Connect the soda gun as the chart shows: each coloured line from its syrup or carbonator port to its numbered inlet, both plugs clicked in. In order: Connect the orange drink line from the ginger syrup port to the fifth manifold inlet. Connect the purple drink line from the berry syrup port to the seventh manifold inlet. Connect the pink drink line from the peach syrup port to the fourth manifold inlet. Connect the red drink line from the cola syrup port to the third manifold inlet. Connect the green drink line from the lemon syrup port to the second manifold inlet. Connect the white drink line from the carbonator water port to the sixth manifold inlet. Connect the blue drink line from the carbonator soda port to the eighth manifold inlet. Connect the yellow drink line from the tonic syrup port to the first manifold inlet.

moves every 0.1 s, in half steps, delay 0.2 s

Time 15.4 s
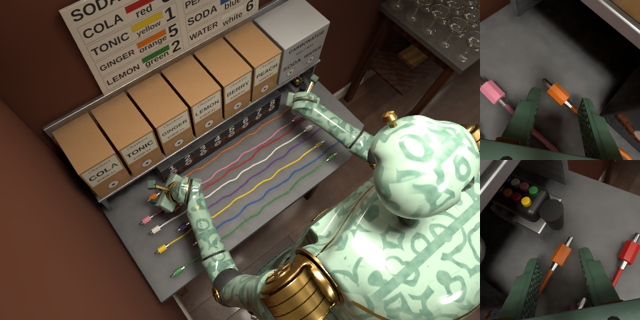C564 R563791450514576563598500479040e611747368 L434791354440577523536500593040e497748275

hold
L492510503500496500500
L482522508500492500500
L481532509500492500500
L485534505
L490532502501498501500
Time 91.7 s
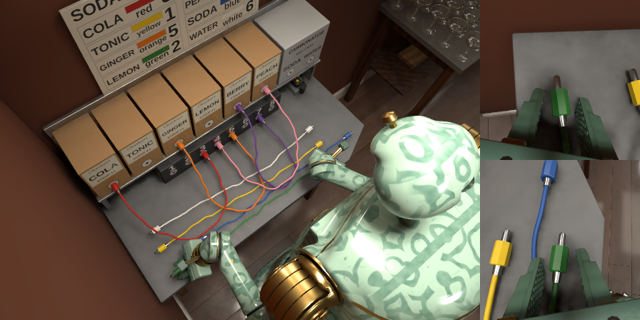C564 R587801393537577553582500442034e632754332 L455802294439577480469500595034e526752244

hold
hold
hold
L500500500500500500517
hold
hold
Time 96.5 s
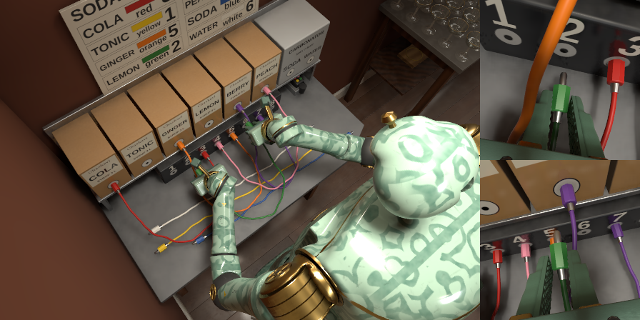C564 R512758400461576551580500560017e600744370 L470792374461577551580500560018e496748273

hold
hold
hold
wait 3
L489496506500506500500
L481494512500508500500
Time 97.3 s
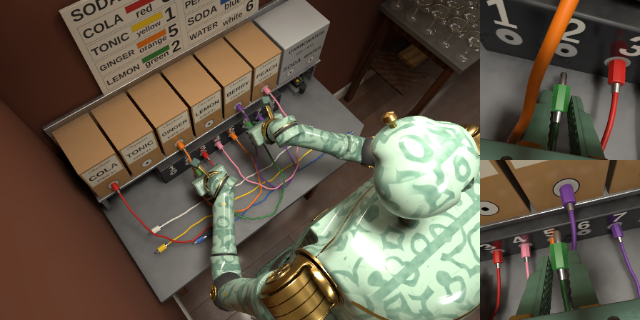C564 R512758400461576551580500560017e600744370 L469792374461577551580500560018e495748273

L478494518500506500500
L481496521500504500500
L484496521
L487498518
L487500515
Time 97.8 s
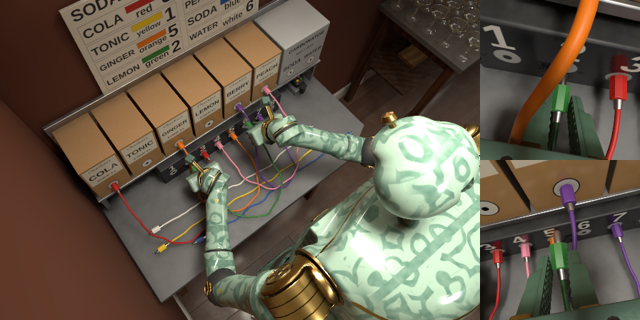C564 R512758400461576552580500560017e600744370 L465792377464577553583501556018e492746276

L484498518
L481500521
L483500522
L484500518
L488498513
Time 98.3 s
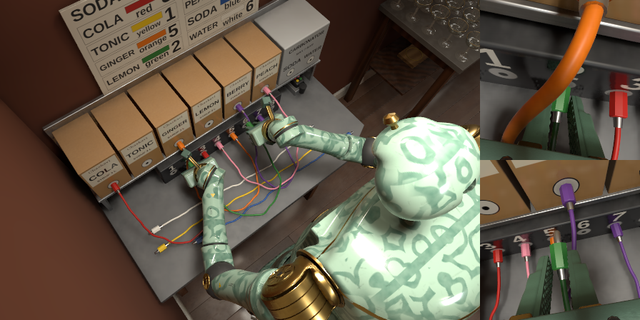C564 R513758399461576552580500560017e600744370 L462792381464577553583500556018e491745280

L495498506
L501498496
L504498496
hold
L503498497501502499500
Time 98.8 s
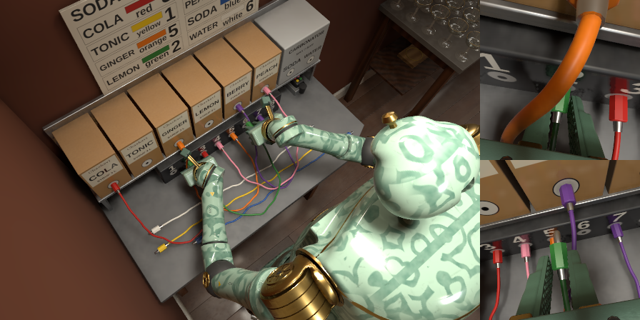C564 R512758400461576551580500560017e600744370 L462792381464577552583501556018e491745280

hold
hold
L500498500
L497500503500500500514
L497500503500500500512
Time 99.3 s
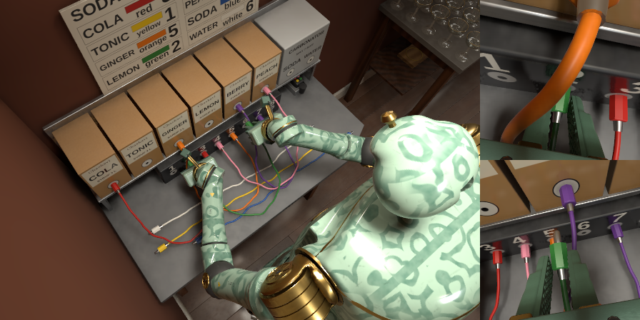C564 R512758400461576551580500560017e600744370 L462792381464577553583500556018e491745280

hold
hold
L501496499
L508482488
L514466475
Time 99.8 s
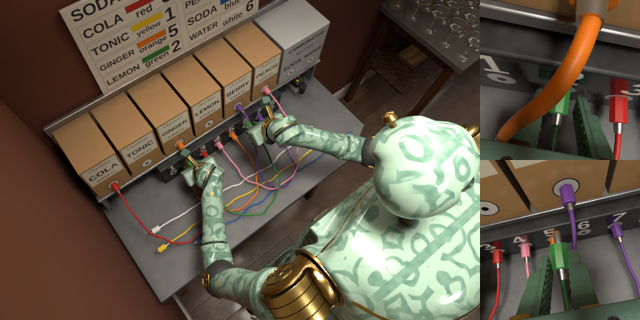C564 R512758400461576551580500560017e600744370 L462792381463577553583501556030e491745280

L522450461
R497500497 L529438450e499506453
R480502493 L530432440500496500500e502506450
R458506486 L521430432500490500500
R441510482 L495434425500480500500
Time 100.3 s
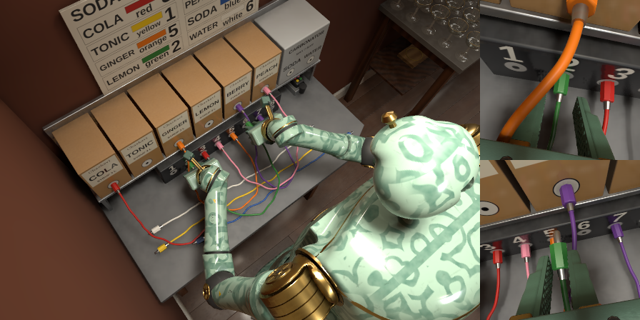C564 R512758400461576551580500560017e600744370 L466781374464577553583500556030e491746273

R431514481 L469442424500470500500
R428514481e442472496 L453452427499464499500
R433512482e445470496 L444460433499462499500
R441510485e452474494 L442470436499460501500
R454506485 L446476438499460501504
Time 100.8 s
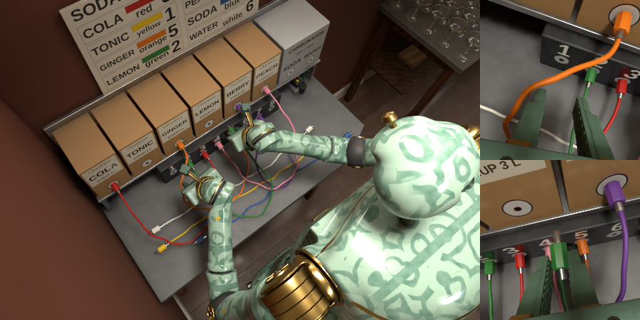C564 R497762396462577552580500560017e587739368 L463765355454577545570500571029e494748263

R474502490 L452484440500460500500
L458492443500462500500e517506502
L462498441499460501500e516506501
L465502441499460501500e519506503
R500500500 L467506441499462501500e520506505
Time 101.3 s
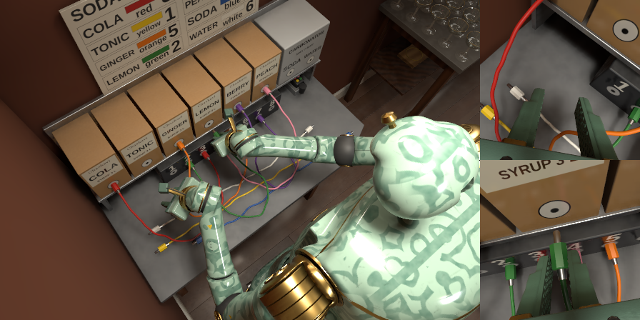C564 R487763393461576552580500560017e579735366 L449759339442577527541499591034e499750262

L470508441500462500500e520506505
L472514442500460500500e519506506
L473518443499462501504e516504506
L475520445499462501500e513504506
L475520445500462500500e510502509
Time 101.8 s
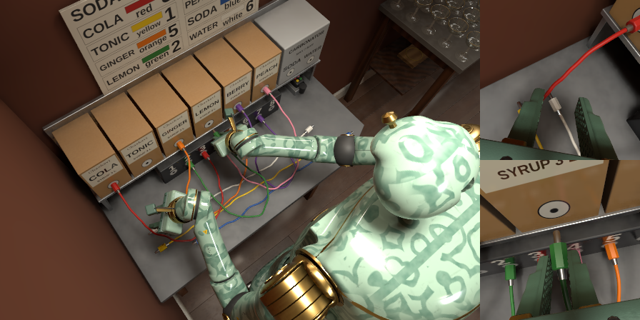C564 R487763393461576551580500560017e579734367 L440761323436577504506499600034e504752263

L478522447499462499500e509502511
L482526449500462500500
L485532451499462501500
L488540454499462501500
L494552462500462500503
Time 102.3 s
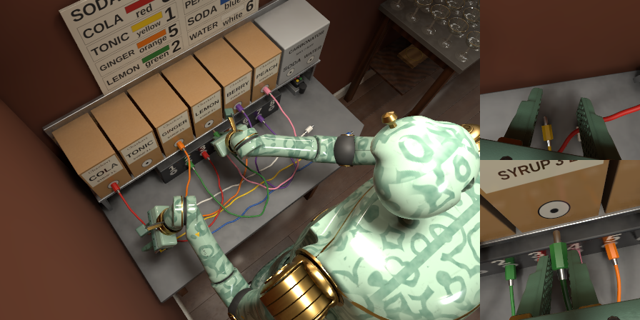C564 R487763393461576551580500560017e579734367 L433768308439577481471500596038e507753265

L500566470500464500500
L500580479500466500496e499500510
L501588487500472500500e491498510
L492574506500484500500e484494515
L484556526e474490523
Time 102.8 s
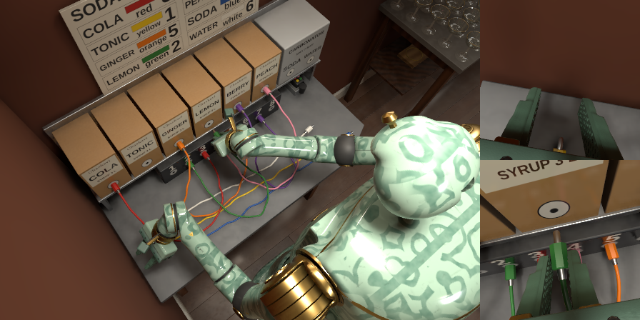C564 R487763393461576551580500560017e579734367 L431784299449577461440500580036e509753268

L471528544e463486534
L462506554e457480547
L457492556e456474552
L459488554e457470550
L461490551
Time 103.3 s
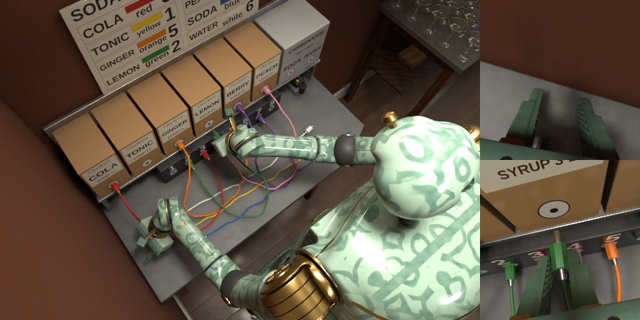C564 R487763393461576552580500560017e579735367 L425797306452576457434501575036e500750277

L463490550
L471490550
L488492546
L511498529
L530506508
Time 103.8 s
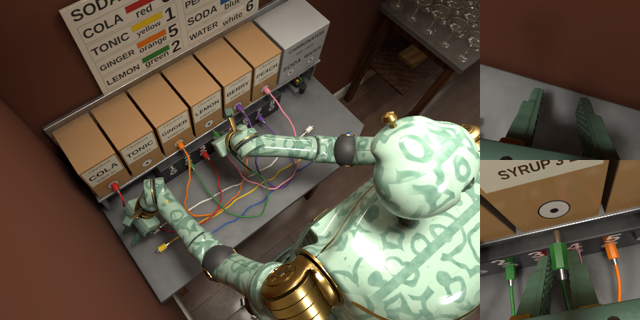C564 R487763393461576552580500560017e579734367 L415795320452576457434501575036e490741291

L524506497
hold
hold
hold
R496498510499496499500
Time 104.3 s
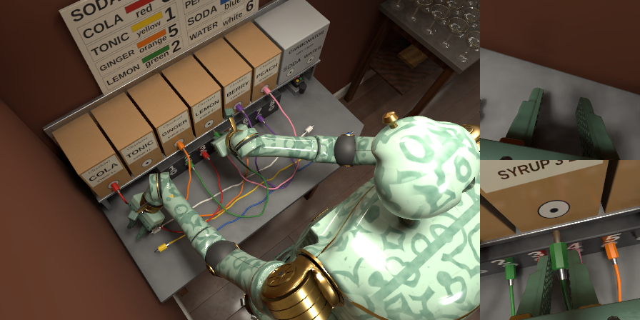C564 R487763393461576551580500560017e579734367 L419795323451577458434500575036e492741293

R491496519499492499500
R487496523500492500500
R486496522
R487498520
R488498516
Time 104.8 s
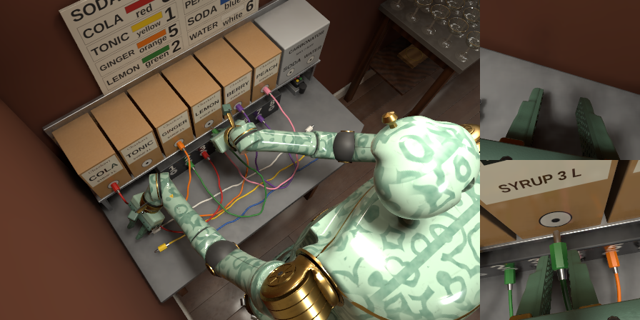C564 R485763396460577549577500563017e578732369 L419795324452577458434500575036e492741293

hold
R497498503
hold
hold
hold
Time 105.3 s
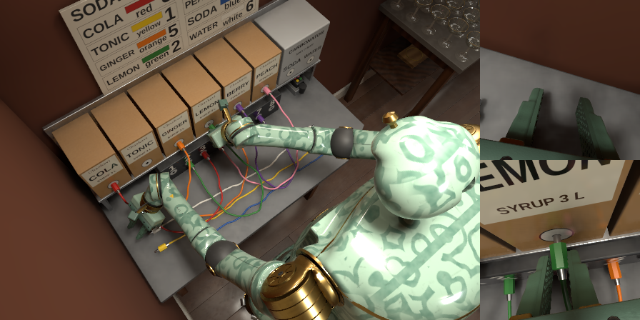C564 R483763400460577549577500564017e577730370 L419795323452577458434500575036e492741293

R493498507
R489498512
R488498513
R489500515
R487500518
R485500519
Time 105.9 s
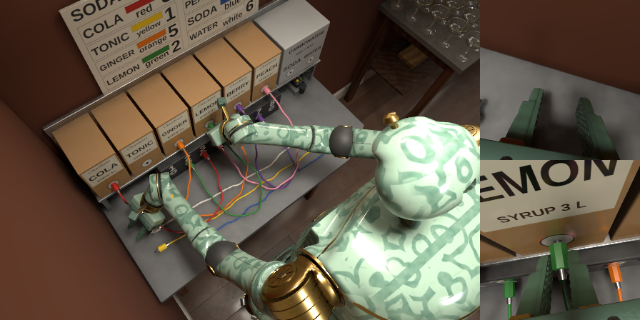C564 R482763401460578549577500563017e575729371 L419795323452577458434500575036e492741293

R487500515
R489502512
R497502503
R504502496
R505502494
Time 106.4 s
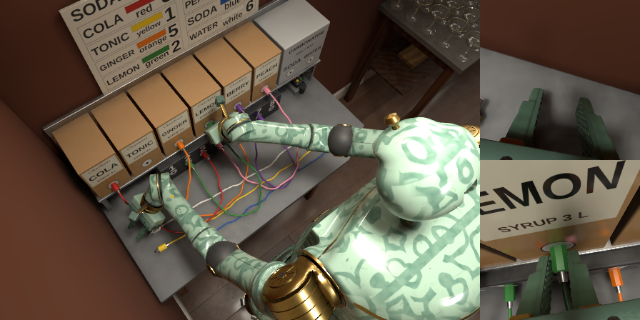C564 R481762402460578549577500563017e574727371 L419795323452577458434500575036e492741293

R504502493
hold
hold
hold
R499502499499502499500
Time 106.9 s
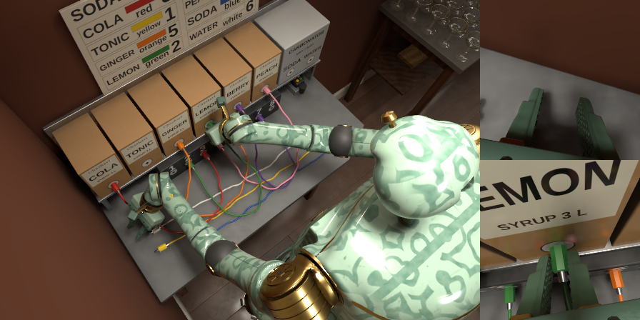C564 R481763402459576550577500563017e575729371 L419795324452577458434500575036e492741293

R495500506499504499500
R491500510499506499500
R488500516500506500500
R487500518
R489502515
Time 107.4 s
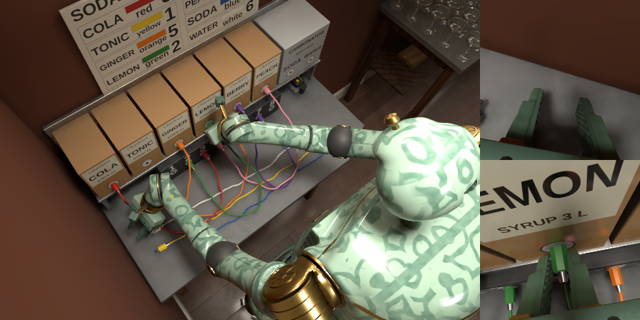C564 R481763402462578550580499561017e573727370 L419795323451577458434500575036e492741293

R497502503e507502507
R503500494
R504500493
hold
hold
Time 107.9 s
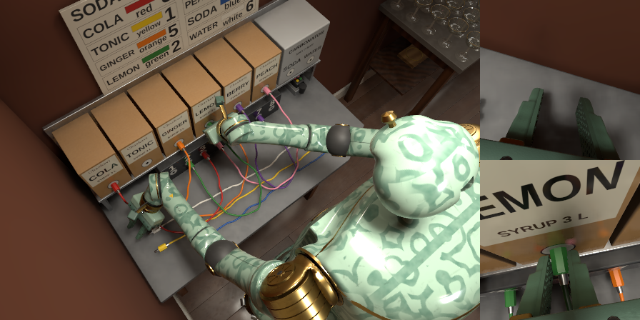C564 R480763403462577551580500560017e573727371 L419795324452577458434500575036e492741293

hold
R499500499
R496500504
hold
R496500504499500501515
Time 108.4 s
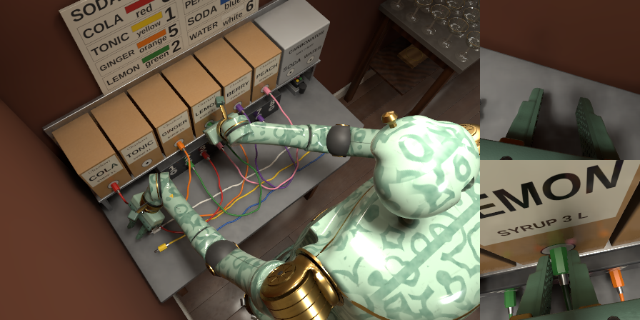C564 R480763403462577552580500560017e573727371 L419795324452577458434500575036e492741293

R496500504501500501513
R497500503501500501500
hold
R503496497
R509484490
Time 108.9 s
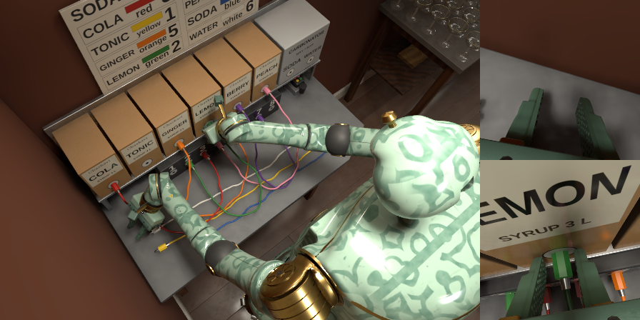C564 R480763403461577551580500560030e573727371 L419795324452577458434500575036e492741293

R519470476
R531460460
R543454450
R564462456500508500500e531542472
R586476470500516497500e542546468
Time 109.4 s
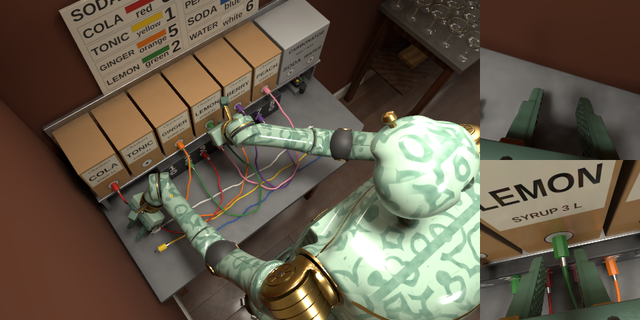C564 R485756397461577551580500560030e576730369 L419795324452577458434500575036e492741293

R598496497500522497500
R603508518501528499500
R606516532501530499500
R604520537501532499500e557534482
R605524539501536499500e556528483
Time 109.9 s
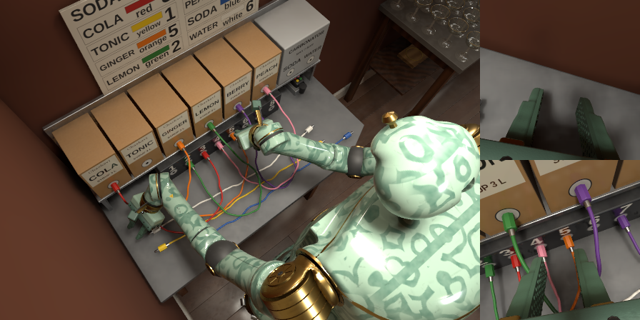C564 R509753394470577557589501546030e588742361 L419795324452577458434500575036e492741293

R604526537500538497500e551524479
R598528538499538499500
R592528538500538500500
R588528537501538499500
R584530535501538499500e532510489
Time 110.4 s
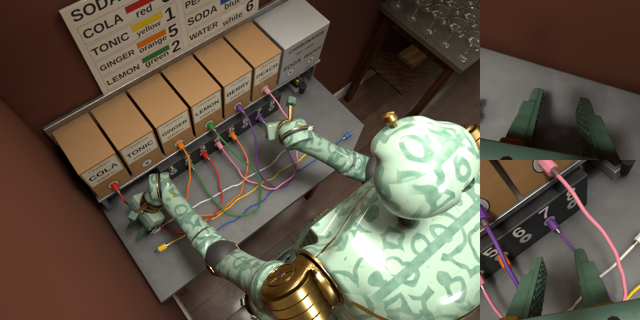C564 R535759404490577563599501515030e602750356 L419795323452577458434500575036e492741293

R580532534501538499500e529508491
R574532532501538499500e521506489
R565538527500538500500e515504489
R558546523500538500500
R546554518499536499500
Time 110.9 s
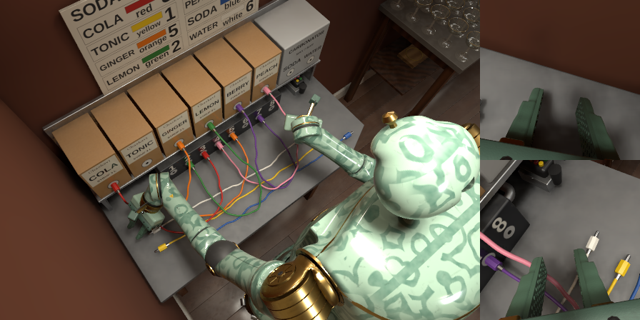C564 R556768413512577563598500481030e611753352 L419795324452577458434500575036e492741293

R533560514499536499500
R519568509501536499500
R507572504503532500500e479496502
R503560500500526500500e481496507
R500540500499518501500
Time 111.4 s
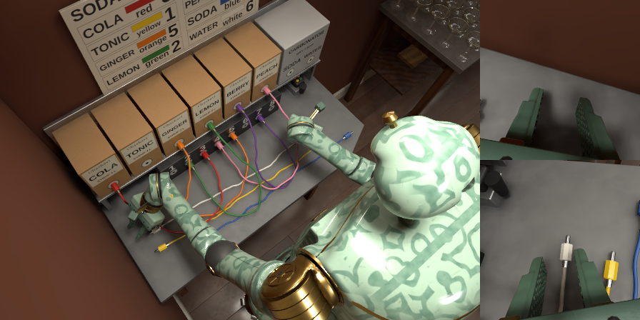C564 R566784417533577555586500449030e610753350 L419795324452577458434500575036e492741293

R497518500
R500506500500502500500
hold
hold
L513500504500508500500
L527500509500516500500
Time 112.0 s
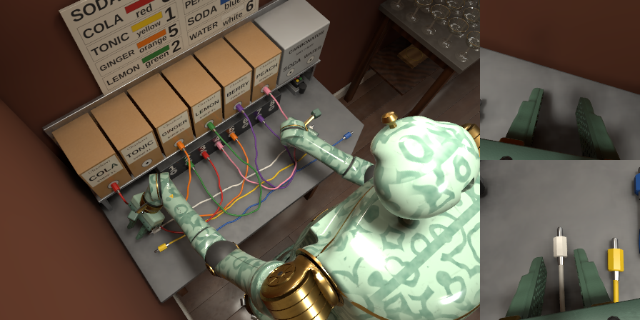C564 R566792417539577551579500439030e606752351 L419795323452577458434500575036e492741293

L542498511500526500500
L552498512499532501503e536532451
L556500513497534500503
L552500512499532499496
L543500509500526500500
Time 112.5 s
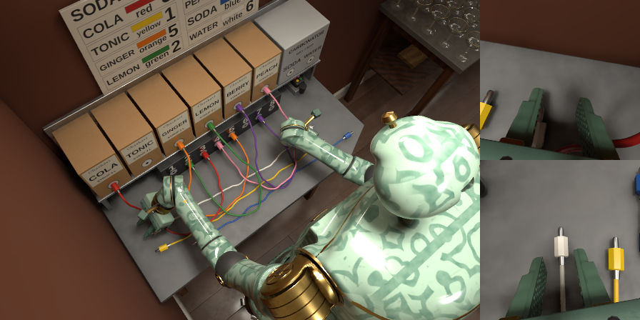C564 R566792417539577551579500439030e606752351 L427795326445577467448500586039e499747285

L531500507500520500500
L517500505500512500500
hold
hold
hold
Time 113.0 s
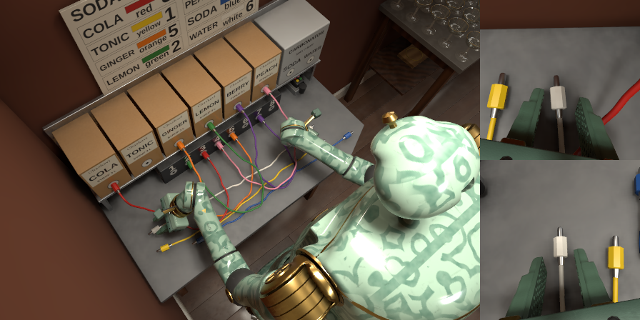C564 R566792417539577551579500439030e606752351 L437795328439577479468500595035e505751276

R507510507 L494506495500498500503
R513522515500498500500 L490514493500496500503
R514530518 L490518496500498500496
R511532518 L493520499
R509530514 L496520499
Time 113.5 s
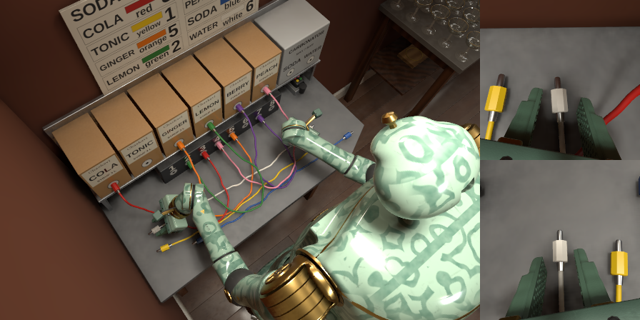C564 R568795419539577551580500440030e607752352 L436797327440577478467500594034e504751276

R506524508 L499518499
R503512503 L501510499
hold
R501500499
R501500499500500500470 L500500500500500500467
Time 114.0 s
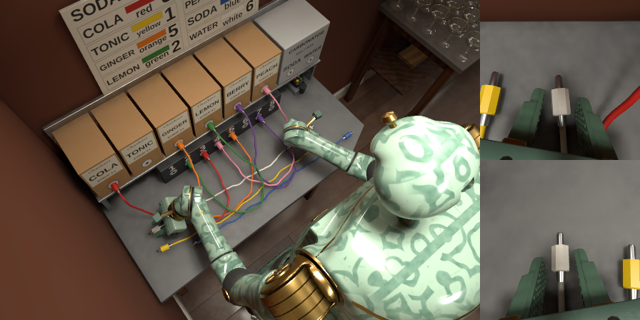C564 R569801422539577551580500440030e609751355 L435801327439577479467500594034e503751276

hold
hold
hold
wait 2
R499488499 L503478500
R498474496 L510456495e508504488
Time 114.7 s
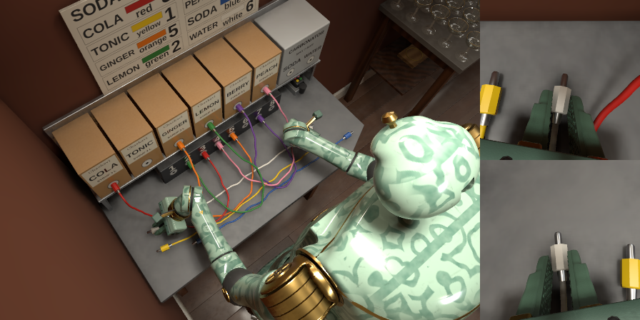C564 R569801422539577551580500440018e609751355 L435801327440577479467500594018e503751276

R505462486500498500500 L530450470499504501500
R514458472500496500500e523508475 L548454444499506501500
R529462456500494500500 L561462426500508500500
R537472447501494499500 L564470420500510500500
R541478443501494499500 L567474417497510500500e553500402
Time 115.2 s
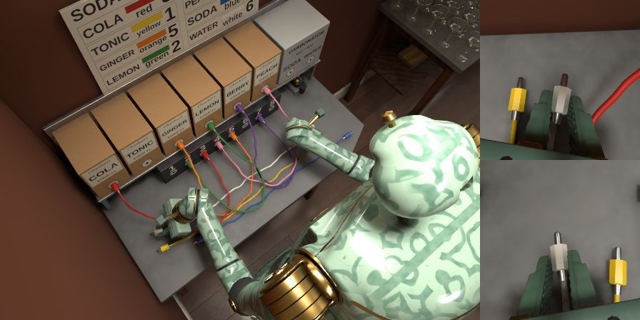C564 R570794419537577552581500442018e611753352 L441792321439577481470500595018e509753268

R542478441501492499500 L567472417497510500500e549490398
R542480441501492499500 L562458432497516500500e542482406
R540480441499492499500 L553440453499524501500e530480422
R538474443499490499500 L534426498499528501500e510490466
R533466449501486499500 L519424544500532500500e491506516
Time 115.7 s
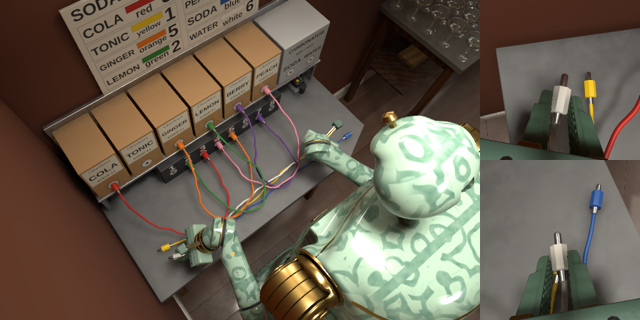C564 R580787403533577555585501448017e625755338 L458783301437577488481500598018e522752243

R515452465501482499500 L528438576501532499500e491514543
R499438486499478499500 L547458588503532500500e497514548
R484438512499476499500 L562476586504528501500e504510544
R475446531500474500500 L571484586506528500500e509510543
R477456546500474500500 L575490587507526498500e512508543
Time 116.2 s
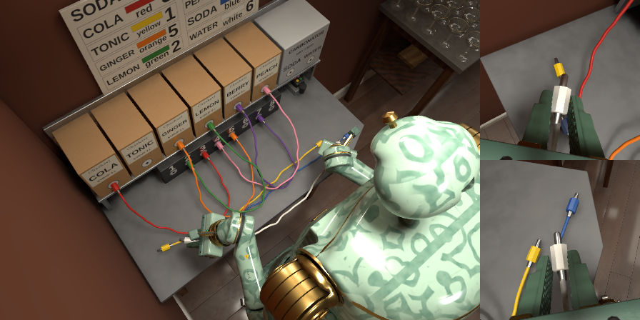C564 R586776392525577559592500461017e636754330 L468766313436577507510499600018e523753245

R484464553500474500500 L575494587506526497500e509506546
R489472554501472501500 L572492587506526497500e507504549
R490478556501472501500 L572488587506526497500e508504553
R493480556500474500500 L574488586506526497500e508502553
R496480555500474500500 L575490584506528497500e508500553
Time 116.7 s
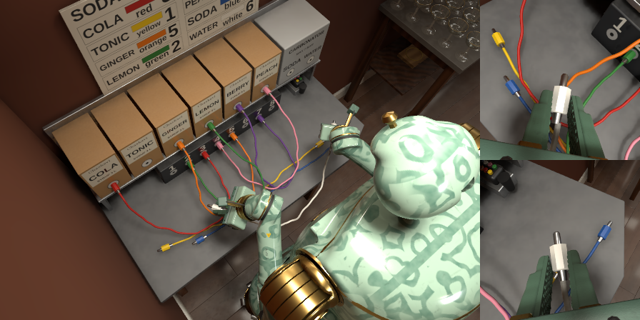C564 R581765404510577563599500485017e636754342 L488763336441576526534494594018e526755258

R498484555500474500500 L576492585506528497500e508498553
R500486557499474501500 L578492584506526497500e508496556
R499486558499474501500e546462566 L578492584504526496500e493492558
R499484558501472501500e547458564 L578492584504528496500e478490563
R497486557501472501500e542458557 L574494586505528494500e471486568
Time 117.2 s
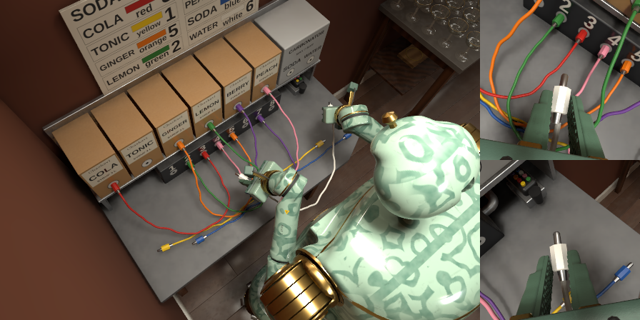C564 R580760419494577564600500510017e644748359 L508761359450576542555490583018e528754273

R497486557500474500500e535458551 L568498586505526494500e471482568
R497488560500474500500 L561510588505526494500e472476564
R496490561499474501500 L551530587503524494500e470476557
R495494563499474501500 L525558574503518494500e460480542
R493498567500474500500 L496578564504512496500
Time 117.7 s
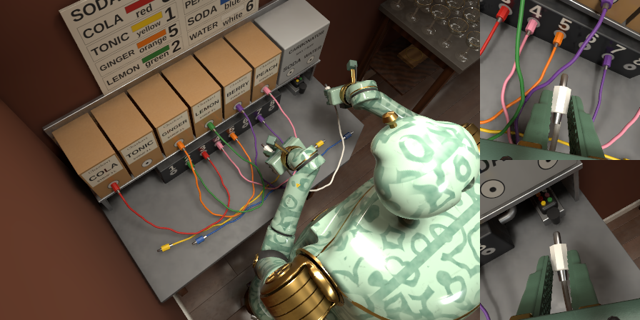C564 R579757436478577560594499534017e654737375 L527760382464575555573485567018e522750291

R493504564501476501500 L475586558505506494500
R493512558501478501500 L465582557504504493500
R494522551501484501500 L460576556
R493528540500490500500 L463566553
R493526529500492500500 L465554544
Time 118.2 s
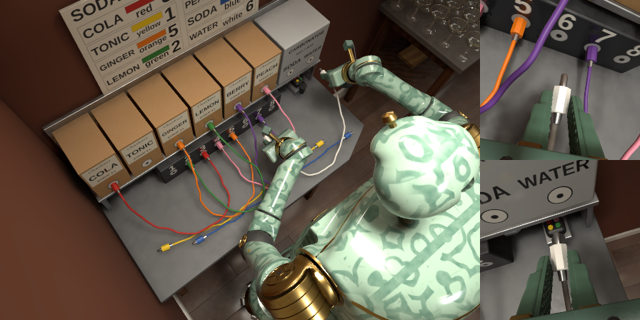C564 R578757453465577554584500555017e656729384 L527779400473575560578481559018e513744301

R493520520 L472536531e492476530
R496512510500498500500 L482518516
L493506505
hold
hold
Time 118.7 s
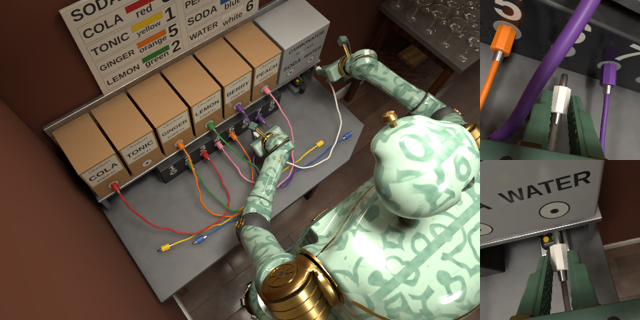C564 R576763461461577551580500560017e653729386 L519792411473575561578480559018e511738310

hold
hold
L489500506
R499500501 L477500514
R494498513500494500500 L474498520501500499500
R487496526500490500500 L476498521
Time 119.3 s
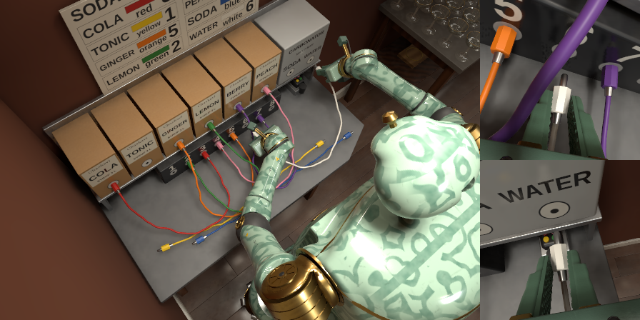C564 R576763461461577551580500560017e653729386 L518792411474575561578480559018e511738310

R483494531500492500500 L481498518
R483498525 L482498516
R483498522 L482500516
R483498522 L481502518
R481500524 L481502521
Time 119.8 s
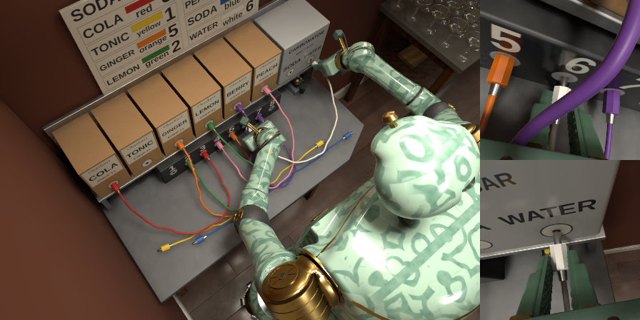C564 R573763467459577549577500564017e648728390 L513792416474575561578479559018e510734314

R481500524 L477500525
R483500522
hold
R496502504 L492502506
R503502497 L499500499
